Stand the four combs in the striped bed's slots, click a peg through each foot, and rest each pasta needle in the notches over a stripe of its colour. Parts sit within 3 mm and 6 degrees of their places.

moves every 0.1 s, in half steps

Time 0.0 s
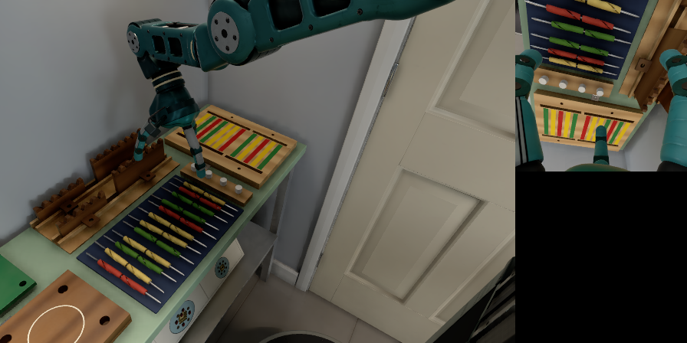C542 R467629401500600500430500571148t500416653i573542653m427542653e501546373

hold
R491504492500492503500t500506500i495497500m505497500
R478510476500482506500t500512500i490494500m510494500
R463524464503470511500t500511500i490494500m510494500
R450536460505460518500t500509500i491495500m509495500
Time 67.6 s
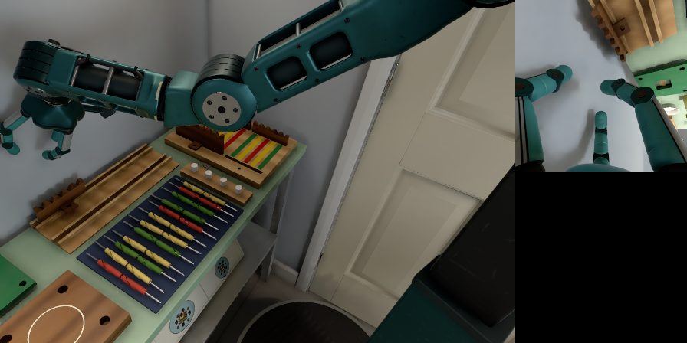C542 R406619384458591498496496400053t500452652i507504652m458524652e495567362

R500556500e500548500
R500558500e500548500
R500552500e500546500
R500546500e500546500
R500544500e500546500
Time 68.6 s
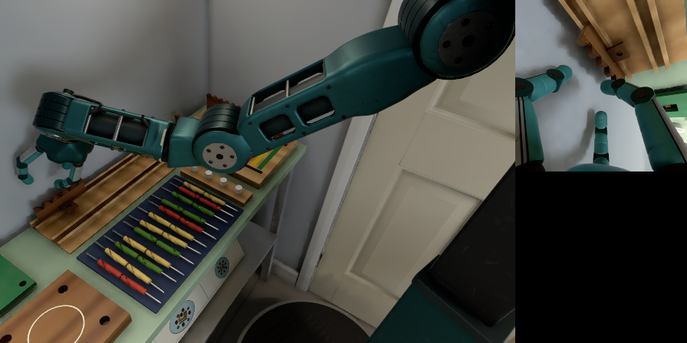C542 R406639384458591498496496400053t500452652i507504652m458524652e495587362

hold
hold
R503518502
R506536505
R508552506
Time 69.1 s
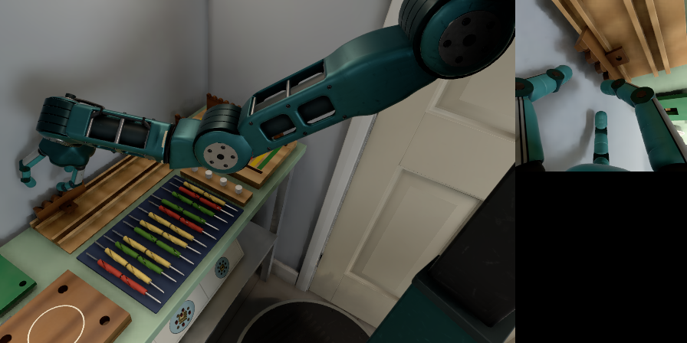C542 R406643384459591498496496400053t500452652i507504652m458524652e495587362

R505556504
R504550498
R504536495500498500500
R502520497
hold
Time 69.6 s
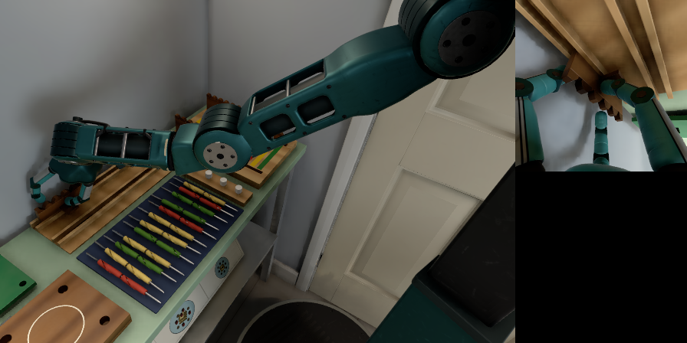C542 R407654384459591498497496400053t500452652i507504652m458524652e495587362

hold
Ri496498497
Ri488493492
Ri486492491
hold
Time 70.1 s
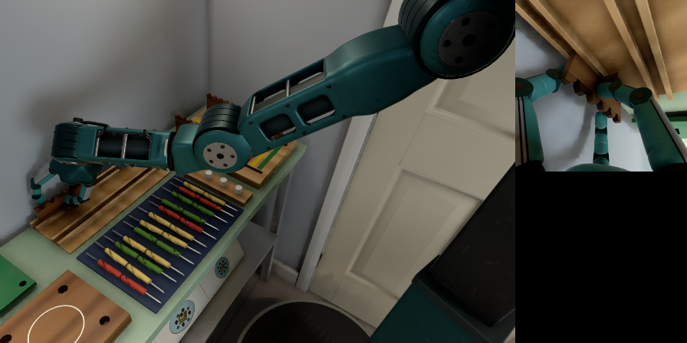C542 R407654384459591498497496400050t500451652i502501649m458524652e495587362

Rt500502500
Rt500503500
Rt500505500
Rt500506500
Rt500506500
hold
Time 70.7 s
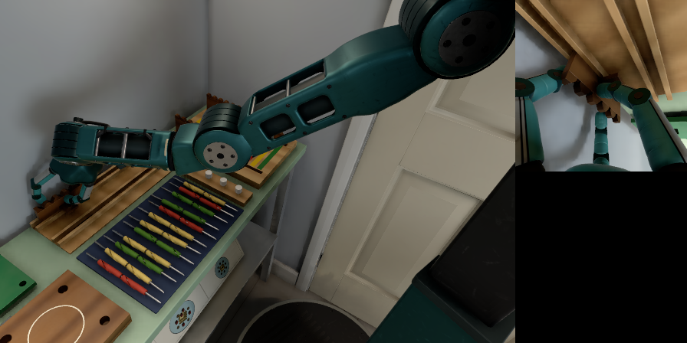C542 R408654384459591497498496400049t500453653i502501649m458524652e495587362

hold
R503494500
R503490500
R504482498
R504474498
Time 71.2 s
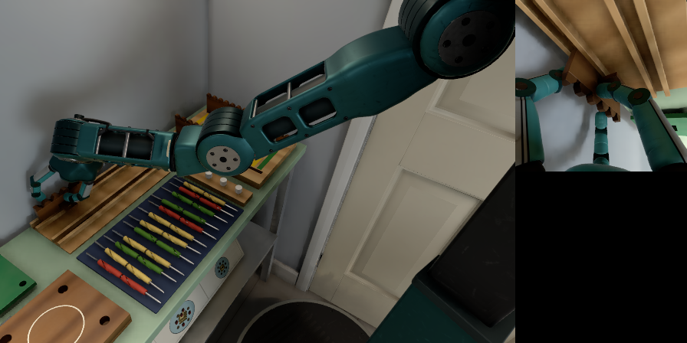C542 R408651384459591498498496400047t500454653i501501649m458524652e496588362

R508470496
R508470496t500496500
R505480496t500493499m501499500
Rt500490499m502499500
Rt500492499m503498500
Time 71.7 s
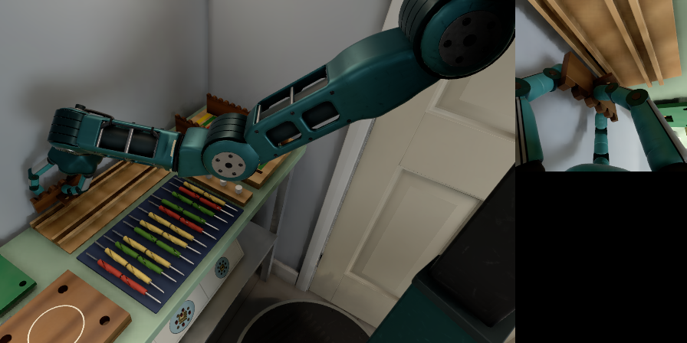C542 R409646383459591498497496400052t500448652i498499647m458524652e498590362

Rt500498500
Rt500505501m504498500
R500492500e500492500
R500480500e500480500
R500466500e500466500
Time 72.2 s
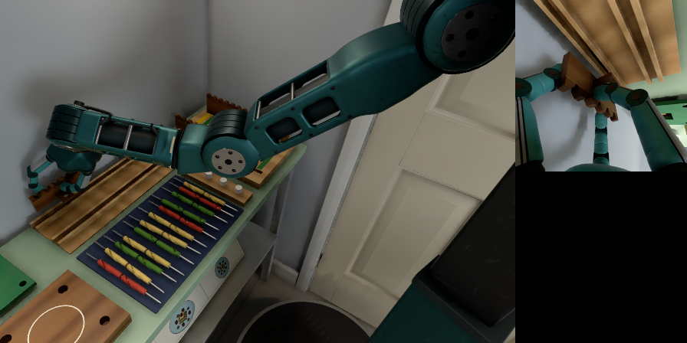C542 R409644383459591498497496400052t500448653i498499647m458524653e498589362

R503456500e500458500
R503446500e500452500
R500440500e500452500
R500446500e497454500
R500452500e499454502
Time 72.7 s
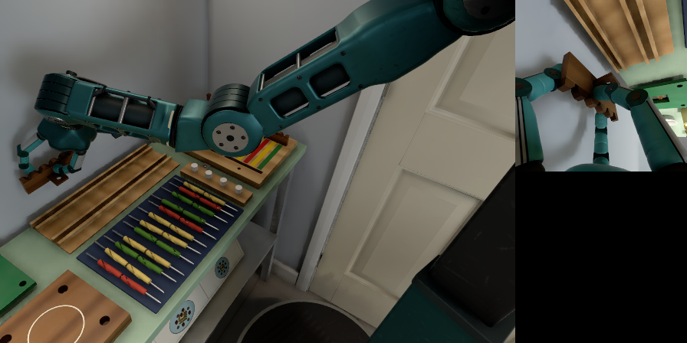C542 R409630383459591498497496400051t500448653i498499647m458524653e498577362

R502458501e500454500
R500454500e500452500
R502454501e500452500
R500450500e500452500
R500454500e500454500
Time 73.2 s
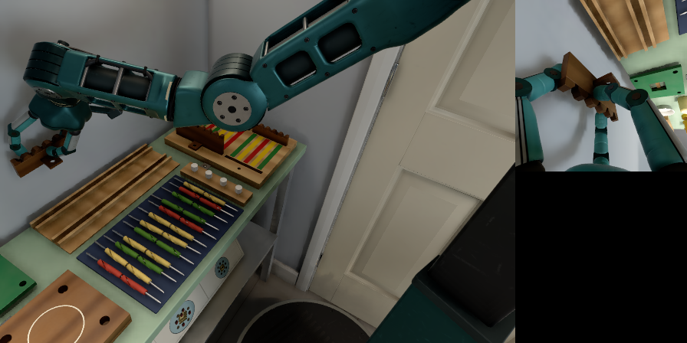C542 R409618383459591498497496400051t500448653i498499647m458524653e499565362

R500456500e500454500
R500456500e500454500
R500460500e500454500
R501472498e500460500
R503486500
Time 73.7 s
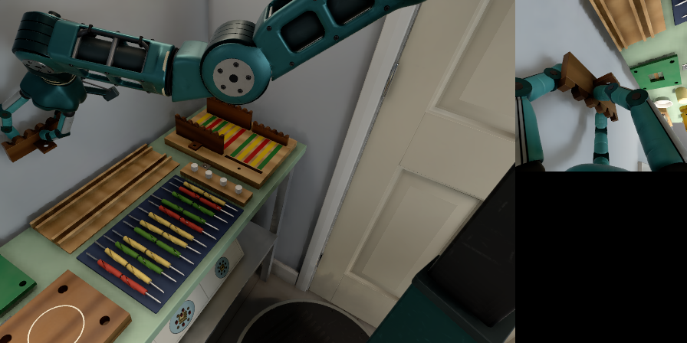C542 R409609383459591498497496400051t500448653i498499647m458524653e498554362

hold
hold
hold
hold
R518504509498508499500
R541512519496516499500
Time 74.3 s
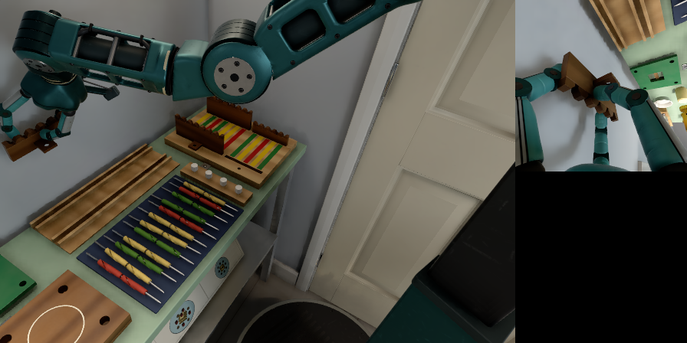C542 R410609384459591498495496400051t500448653i498499647m458524653e499554362

R568522529494526498500
R585526537491532498500
R603530543490542497500
R612532547488550499500
R617532548488554499500
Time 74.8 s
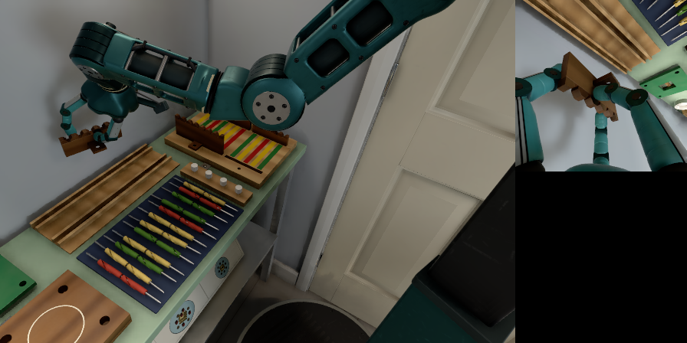C542 R433616393460592504464489407051t500448653i498499647m458524653e514566364

R620536550487556500500
R617536551487558500500
R616536552487560500500
R614534551488560503500
R618534549489558504500
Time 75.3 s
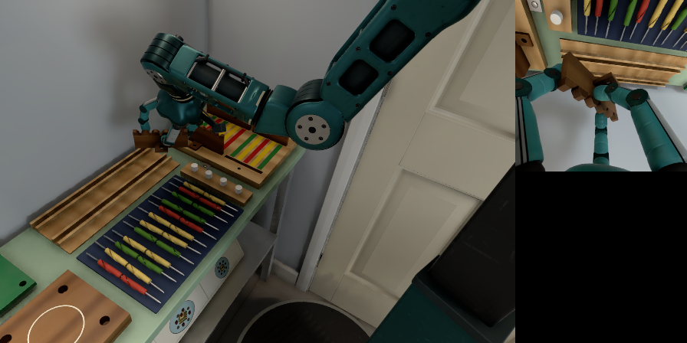C542 R460624406463592513427479435051t500448653i498499647m458524653e533575367

R617534548489556504500
R617536548489556504500
R619540548490554507500
R615540547492550507500
R601540542494544508500
